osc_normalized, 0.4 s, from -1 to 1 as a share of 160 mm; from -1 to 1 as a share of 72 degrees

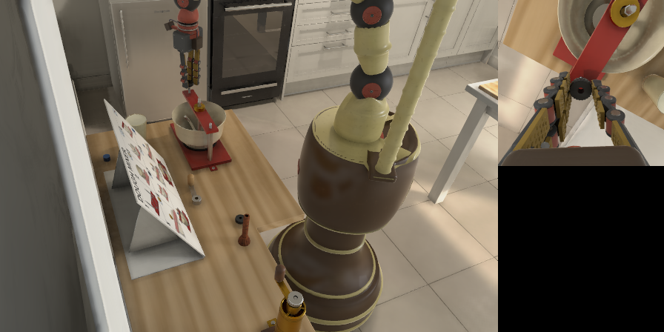R 615 -62 193, 0 -1 -100, 47 88 -1, 28. Base. Camera 344 1164 912, 3 -75 -66, -99 -10 7

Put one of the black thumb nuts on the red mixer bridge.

[0.001, 0.004, -0.025, 0.000, 0.000, 0.000, 1.00, 0.000, 0.000, 0.000]
